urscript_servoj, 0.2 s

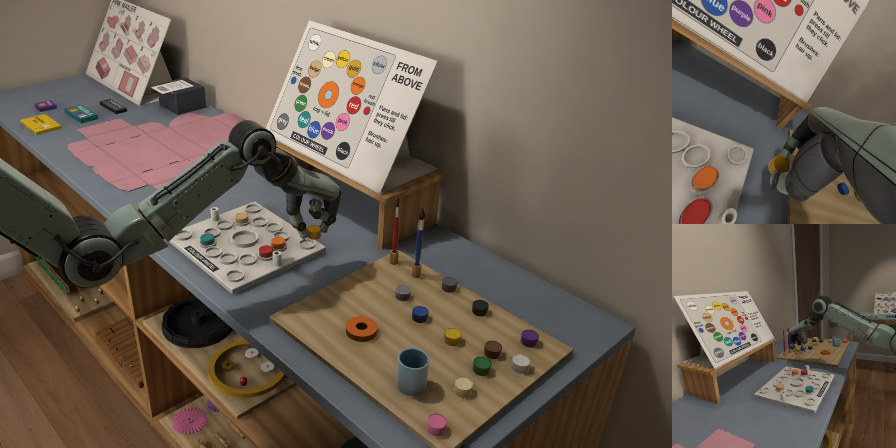R joints 15 30 88 -5 -79 6, 745 -174 102, 4 -2 -100, 93 -37 4, 13, tips 20 33 148, 21 77 150, 8 54 76, -13 51 67. Torso joints 560. Base. Camera -131 -1004 831, 64 57 -51, 67 -74 2
servoj([0.2582, 0.5161, 1.5434, -0.0823, -1.3734, 0.1060])
rq_move(226)
set_thumb([0.020, 0.033, 0.148])
set_index([0.021, 0.077, 0.150])
set_middle([0.008, 0.054, 0.076])
set_ring([-0.013, 0.051, 0.067])
set_torso([0.560])
set_base([0.000, 0.000, 0.0000])

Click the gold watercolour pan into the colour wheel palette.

servoj([0.1610, 0.5084, 1.5408, -0.0926, -1.3718, 0.1280])
rq_move(255)
set_thumb([0.021, 0.049, 0.144])
set_index([0.023, 0.061, 0.145])
set_middle([0.008, 0.053, 0.076])
